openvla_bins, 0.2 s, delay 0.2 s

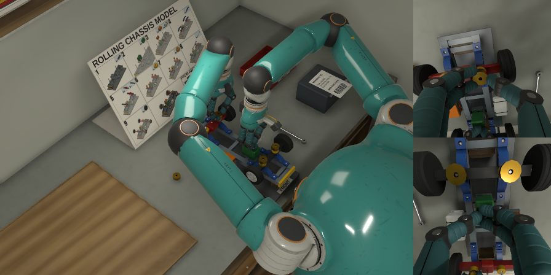R 128 14 1616, 1 67 74, -62 59 -52, 0, tips 0 -9 143, 12 4 143, -12 3 143. L 36 -73 1682, 1 67 74, 78 -46 42, 11, tips 0 14 144, 12 -14 146, -12 -13 146. Base. Camera 1315, -1 -67 -74

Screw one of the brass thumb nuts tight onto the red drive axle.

128 128 128 128 128 128 0 128 129 127 128 127 128 128 127 128 128 129 127 129 186 191 0 128 128 128 128 128 128 128 128 128 128 128 128
